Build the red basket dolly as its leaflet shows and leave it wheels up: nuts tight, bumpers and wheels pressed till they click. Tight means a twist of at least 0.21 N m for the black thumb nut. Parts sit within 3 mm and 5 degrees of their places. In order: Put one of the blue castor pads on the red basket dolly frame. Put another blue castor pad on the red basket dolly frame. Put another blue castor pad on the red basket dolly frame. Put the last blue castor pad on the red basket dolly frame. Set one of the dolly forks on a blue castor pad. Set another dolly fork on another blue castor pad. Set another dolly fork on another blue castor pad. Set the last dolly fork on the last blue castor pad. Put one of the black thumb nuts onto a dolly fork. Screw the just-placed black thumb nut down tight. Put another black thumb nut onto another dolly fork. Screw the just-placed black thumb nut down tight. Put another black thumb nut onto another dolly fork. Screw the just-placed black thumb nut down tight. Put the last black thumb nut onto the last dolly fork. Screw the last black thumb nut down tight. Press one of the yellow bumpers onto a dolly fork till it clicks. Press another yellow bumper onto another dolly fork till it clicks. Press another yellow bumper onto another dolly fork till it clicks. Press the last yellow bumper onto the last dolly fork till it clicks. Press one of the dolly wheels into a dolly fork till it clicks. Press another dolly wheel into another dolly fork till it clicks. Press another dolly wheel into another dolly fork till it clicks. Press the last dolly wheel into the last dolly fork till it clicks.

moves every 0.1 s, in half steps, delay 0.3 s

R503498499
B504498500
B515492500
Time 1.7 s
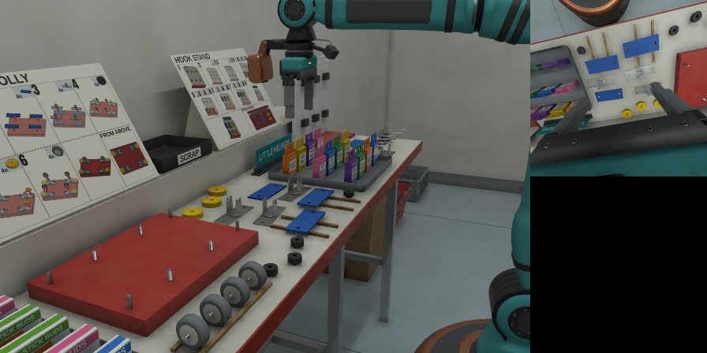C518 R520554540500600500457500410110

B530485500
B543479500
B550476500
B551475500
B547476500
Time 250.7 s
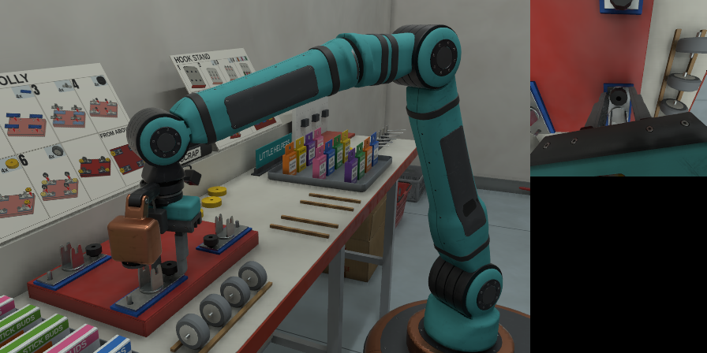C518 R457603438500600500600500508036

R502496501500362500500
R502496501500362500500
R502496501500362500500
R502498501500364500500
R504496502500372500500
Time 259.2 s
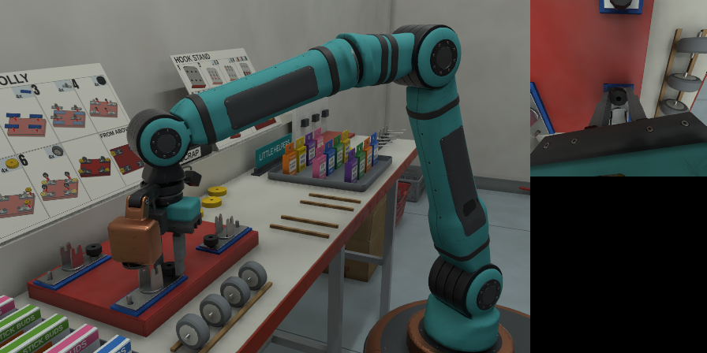C518 R457603438500600500591500458027

R502496501500636500500
R502496501500638500500
R502496501500638500500
R502496501500638500500
R502496501500636500500
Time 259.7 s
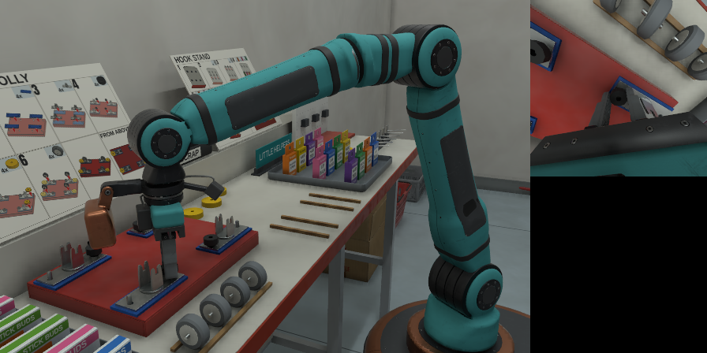C518 R457603438500600500510500401027

R502496501500636500500
R502496501500636500500
R502496501500638500500
R502498501500638500500
R502498501500636500500
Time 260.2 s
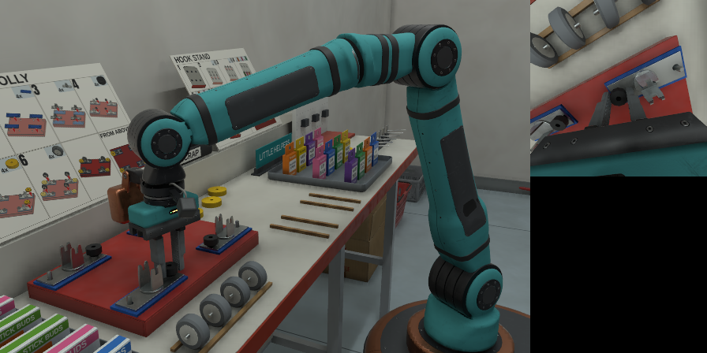C518 R457603438500600500420500440027

R502498501500636500500
R502498501500636500500
R502498501500630500500
R502496501500592500500
hold
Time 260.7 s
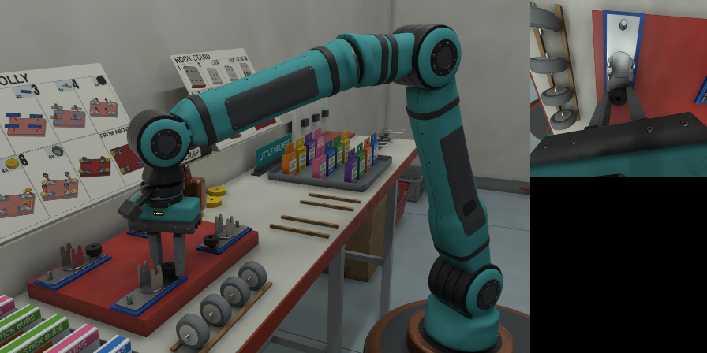C518 R457603438500600500408500539027

hold
hold
hold
hold
hold
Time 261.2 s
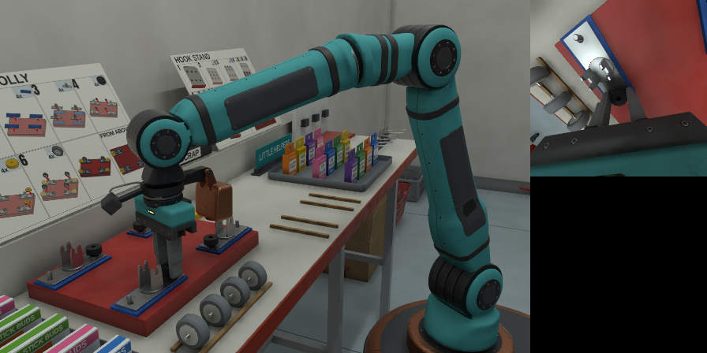C518 R457604438500600500430500572027

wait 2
R502494501500458500515
R502494501500414500508
R504496502500380500500
R504498502500372500500
R504498502500370500500
R502496501500370500500
R502496501500370500500
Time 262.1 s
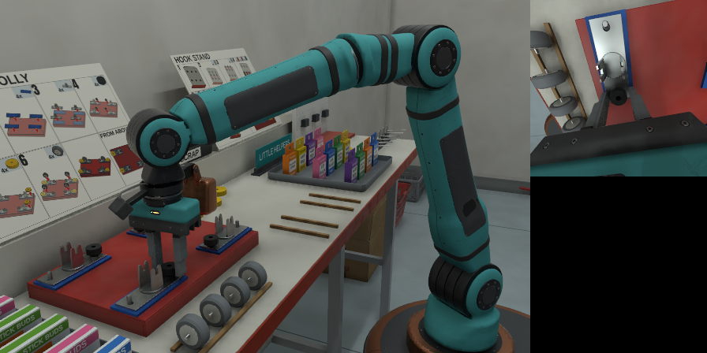C518 R457603438500600500402500521035

R502496501500370500500
R502496501499370502500
R502496501499370502500
R502496501499370502500
R504498502500370500500
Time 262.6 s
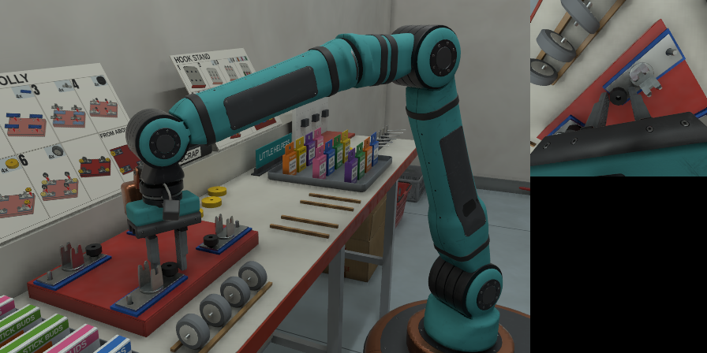C518 R457603438500600500429501430035

R504498502500370500500
R502498501498370499500
R502496501498370499500
R502496501498370499500
R503496499499370502500
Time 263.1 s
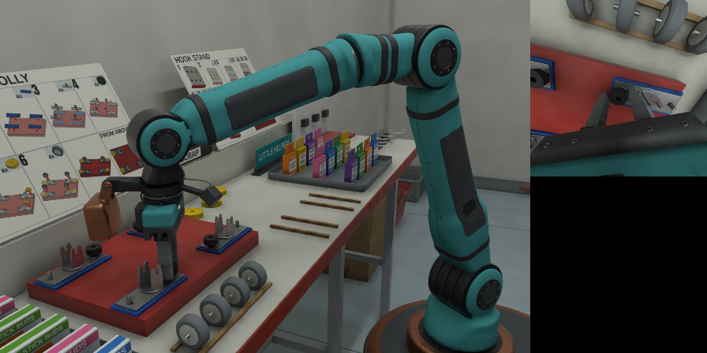C518 R457603438500600500519500402035

R503496499499376502500
R502498501500412500500
R504498502500460500482
R502498501498528499500
R502496501500584500500
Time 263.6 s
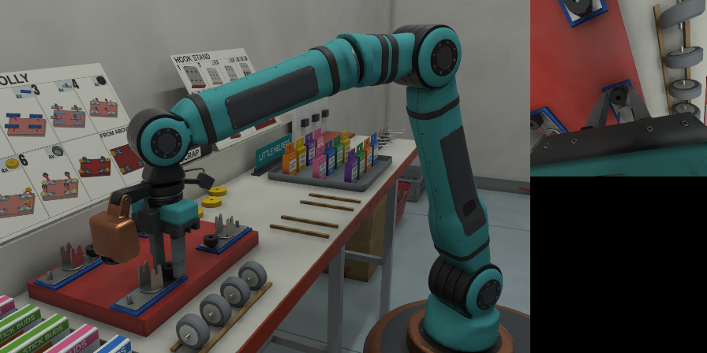C518 R457603438500600500590500456035

R502496501500620500500
R502496501500632500500
R504496502500634500500
R504496502500634500500
R504496502500634500500
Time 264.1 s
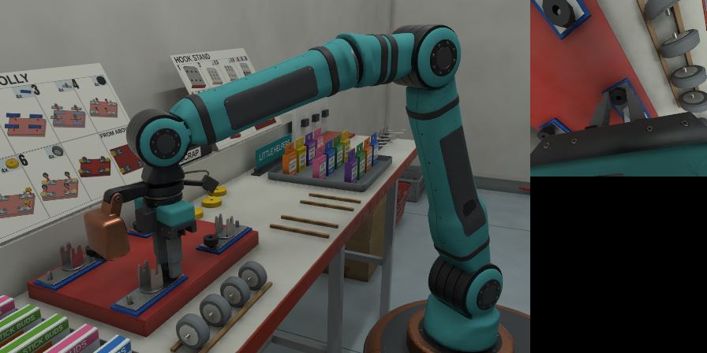C518 R457603438500600500545500411026

R504496502500634500500
R504496502502634501500
R502496501502630501500
R502496501502604501500
R502498501500572500500
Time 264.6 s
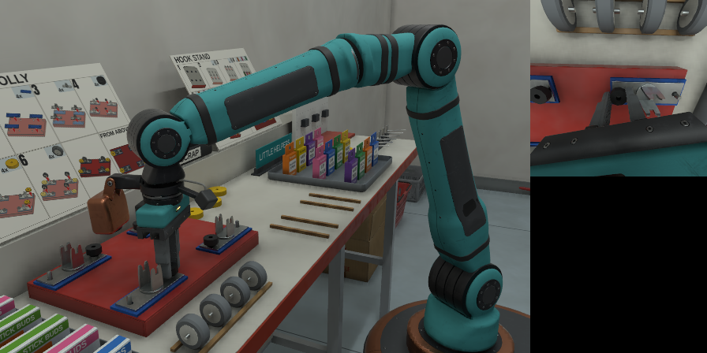C518 R457603438500600500459500409026

hold
R502498501500516500500
hold
hold
hold
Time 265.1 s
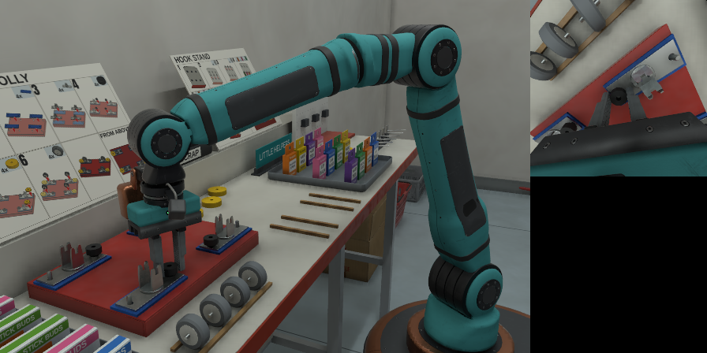C518 R457603438500600500420500439028

R502498501500548500500
R502498501500594500500
R502498501500630500500
R502496501500630500500
R503496499500604500500
R502496501500570500500
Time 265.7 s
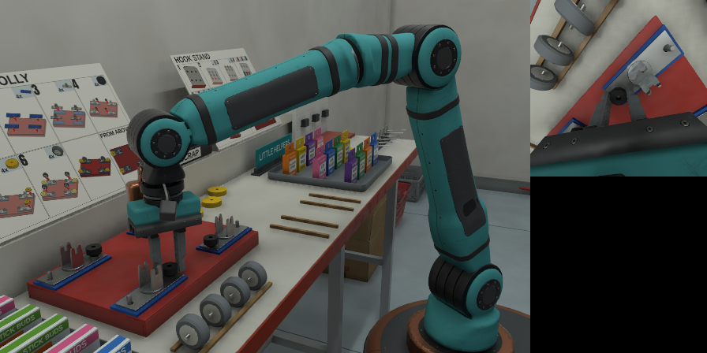C518 R457603439500600500402500479027

R502496501500536500500
hold
hold
hold
R502496501500534500500
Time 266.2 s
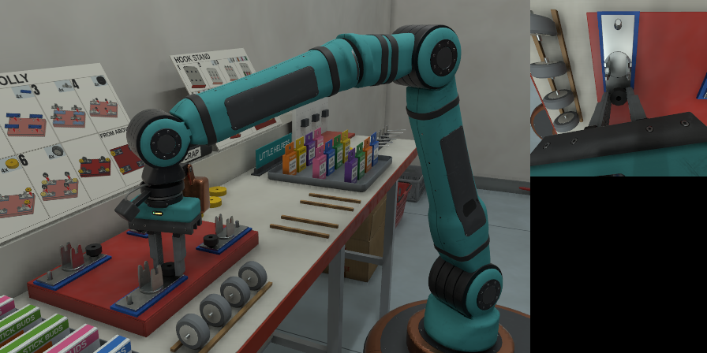C518 R457603438500600500404500528027

R502496501500564500500
R502496501500570500500
R502496501500552500500
R502496501500532500500
hold
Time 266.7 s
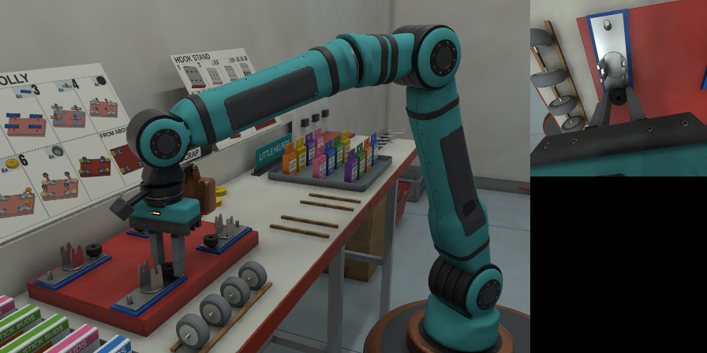C518 R457603438500600500415500553027

hold
hold
R502498501500504500515
R502498501500504500510
hold
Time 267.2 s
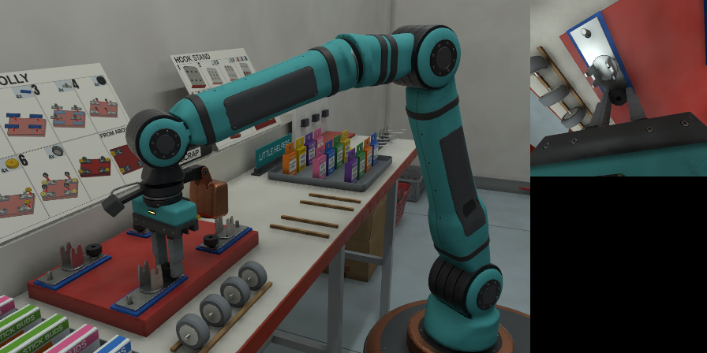C518 R457603438501600500422500563027

R504496502
R504492502
R504470502500496500500
R504442502500490500500
R508410506499478502500
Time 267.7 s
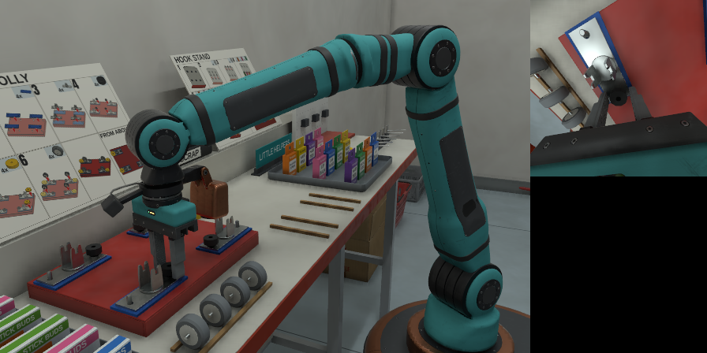C518 R457603438501600500423500564037

R517394516499468502500
R539408541500460500500
R563436569500456500529
R583466589500456500500
R594482600500458500500
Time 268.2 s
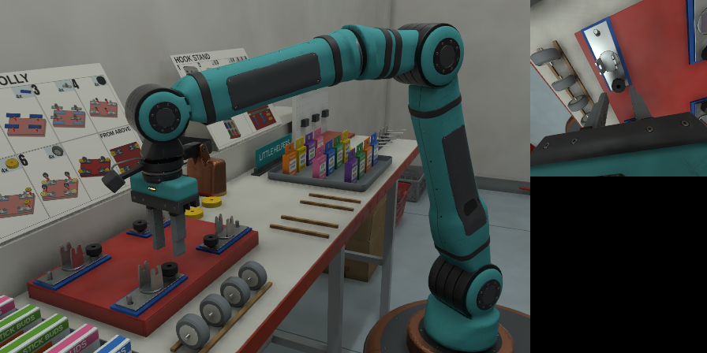C518 R459587441500600500413500550037

R595490601500458500500
R596494604500458500500
R597494602502458501500
R596494604502460501500
R595492603502460501500
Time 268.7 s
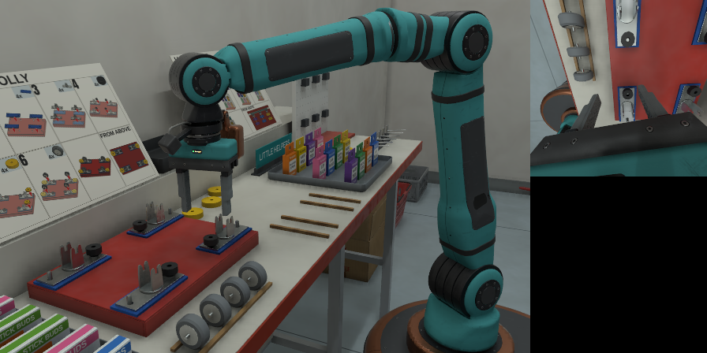C518 R478583462500600500402500519066

R595492603500460500500
R596492604501460498500
R596494604503460499500
R594494605502460501500
R591494606502460501500
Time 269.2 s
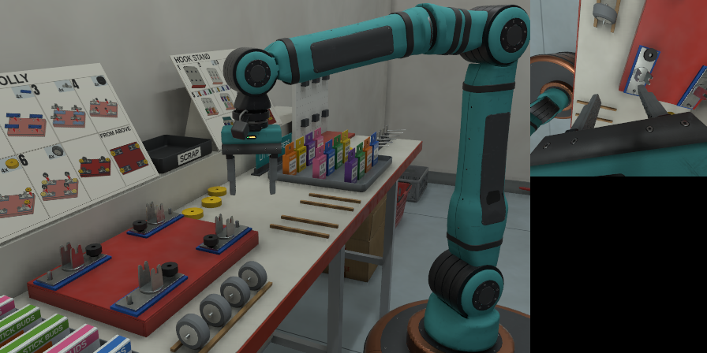C518 R496582482500600500400500491066

R590494607500462500500
R588494608503464499500
R584494611502466501500
R581492614502468501500
R577494617502470501500
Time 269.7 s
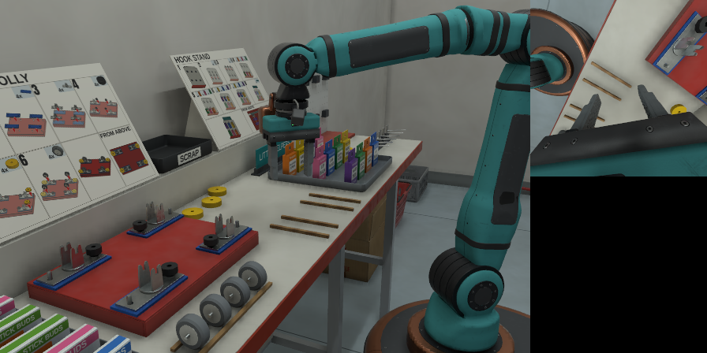C518 R518581507500600499408500460066

R575494618503472499500
R570494620503474499500
R567494621503476499500
R563494624503478499500
R561494625503480499500
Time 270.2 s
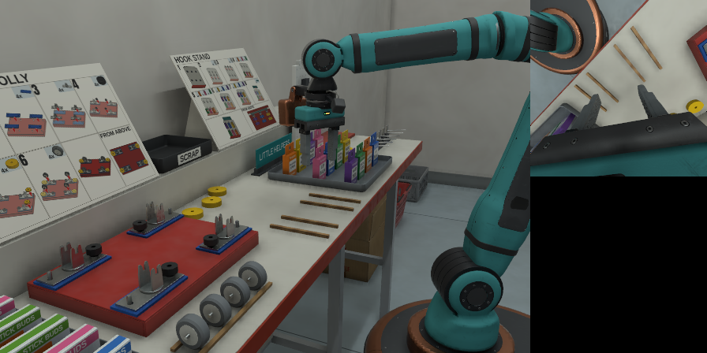C518 R533580530499600499419499441066

R557492628503482499500
R554492631503484499500
R549494633503486499500
R546494634503488499500
R542494634503490499500
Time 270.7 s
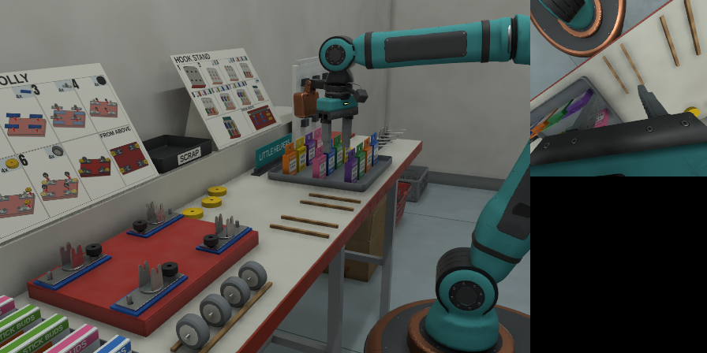C518 R546579556499600499430499429066

R539494635503490499500
R536494638
R533494639503494499500
R528494639
R526494640
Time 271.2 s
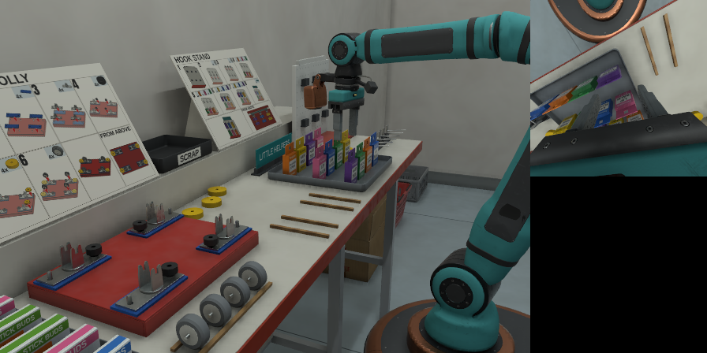C518 R555578585499600499436499423066

R523494641
R523494641
R523496641
R524496639
R522496639
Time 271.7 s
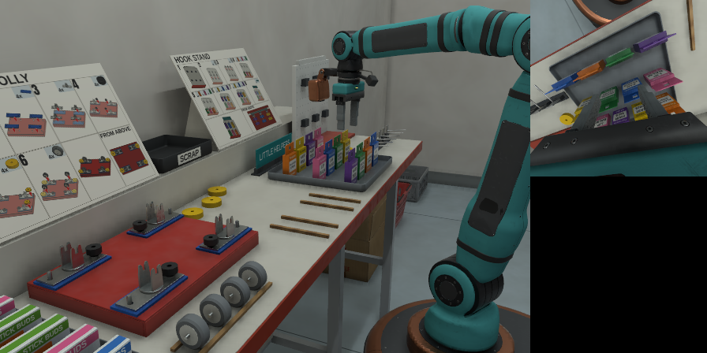C518 R561577618499600499438499421066

R522494639
R521494640
R521494640
R522496639
R522504634
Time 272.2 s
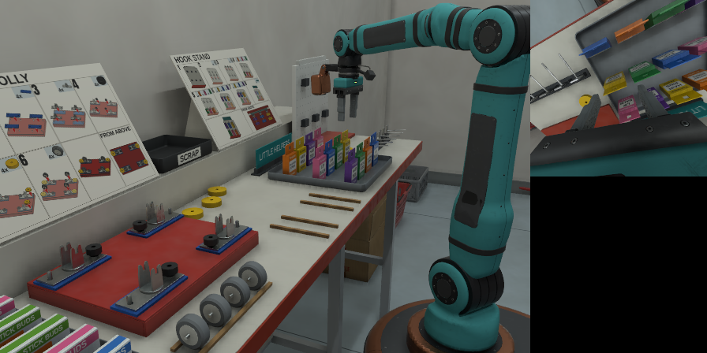C518 R566577644499600499438499422066

R519532615
R513566589
R508600552
R503616523
R500604504
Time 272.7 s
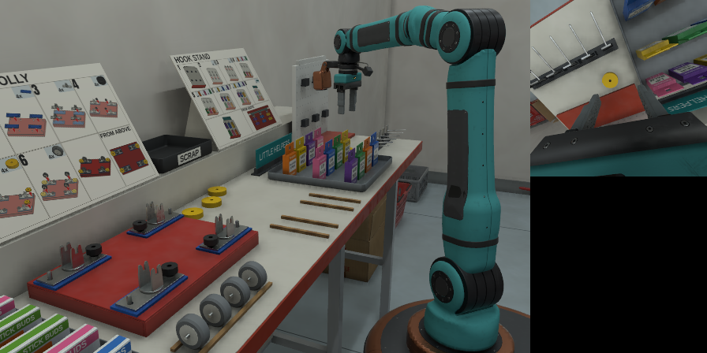C518 R570580673499600499438499422066

R501580498
R502544496
hold
R501502498
hold
